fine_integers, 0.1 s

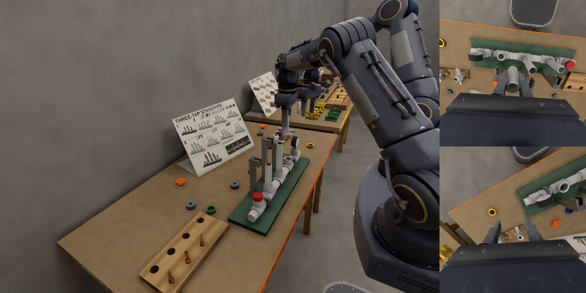R 444 -423 241, 0 0 -100, 36 93 0, 52. L 463 -176 277, 0 0 -100, -2 100 0, 24. Base. Camera 182 667 628, 53 -72 -45, -83 -55 -9
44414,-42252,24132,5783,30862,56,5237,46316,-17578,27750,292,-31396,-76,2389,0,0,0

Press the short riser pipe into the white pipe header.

44427,-42220,24133,5784,30866,51,5237,46641,-21131,23407,81,-31360,23,1387,-4,2,-1
